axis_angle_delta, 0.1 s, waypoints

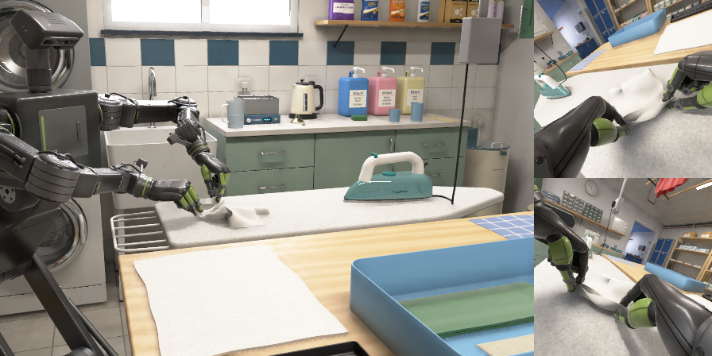R 442 129 22, 42 47 -78, 84 13 52, 0, tips 17 39 125, 16 54 126, 7 45 63, -10 43 56, -22 42 51. L 425 242 26, 11 -22 -97, -99 0 -11, 0, tips 16 -49 124, 15 -63 125, 7 -46 63, -10 -43 56, -22 -42 51. Camera 1248 -1046 462, -44 87 -24, 89 45 1

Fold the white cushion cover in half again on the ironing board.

right position: -1.2 0.0 -0.1; rotation: 0.48 0.14 0.86 0.5; thumb: 0.0 2.0 -0.7; index: 0.4 -2.0 -0.8; middle: 0.0 0.0 0.0; ring: 0.0 0.0 0.0; little: 0.1 -0.1 0.1
left position: -1.2 0.0 -0.1; rotation: -0.29 0.64 -0.72 3.2; thumb: 0.0 -1.5 -0.6; index: 0.2 1.3 -0.4; middle: 0.0 0.1 0.0; ring: 0.0 0.0 0.0; little: 0.1 0.1 0.1
